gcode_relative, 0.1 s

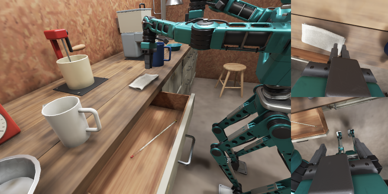R 403 72 338, 0 0 -100, 0 -100 0, 94. L 622 132 219, 3 17 -99, -4 -98 -17, 14. Camera 311 781 462, 40 -75 -52, -90 -43 -8

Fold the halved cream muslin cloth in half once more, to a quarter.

T2 G91 G1 X-1.6 Y-1.1 Z-2.7 A-0.1 B0.3 C-1.9 S14.5
